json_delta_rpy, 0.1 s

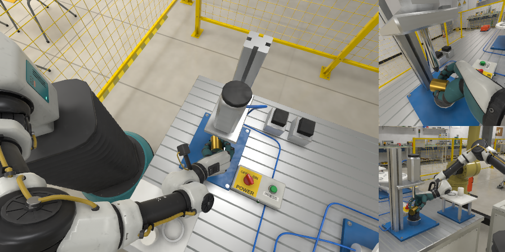R 561 -327 103, 35 69 -63, 92 -36 12, 31, tips 15 23 124, 23 67 125, 6 70 125, -10 43 56, -22 42 51. Camera 399 -504 716, 14 40 -90, 94 -34 0

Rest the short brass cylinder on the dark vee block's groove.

{"arm": {"position": {"x": -0.2, "y": 0.4, "z": -1.3}, "grip": 0.17, "thumb": {"thumb_x": -2.6, "thumb_y": -14.0, "thumb_z": 9.0}, "index": {"index_x": 1.2, "index_y": 7.2, "index_z": 3.0}, "middle": {"middle_x": 0.6, "middle_y": 7.8, "middle_z": 3.9}}}
